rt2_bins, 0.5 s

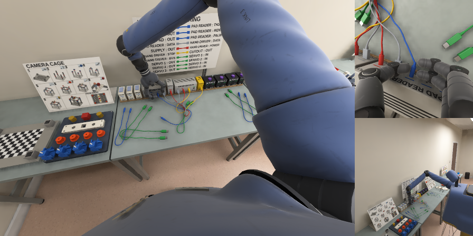R 791 -15 46, -6 -27 -96, -19 95 -26, 13, tips 0 -19 158, 15 17 160, -15 17 160. Base. Head -12 52. Camera 131 -18 614, 60 -13 -79, -21 -98 0

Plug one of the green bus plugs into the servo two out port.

0 119 134 151 130 128 133 227 128 126 128 128 130 128 128 129 128 128 128 128 128 128
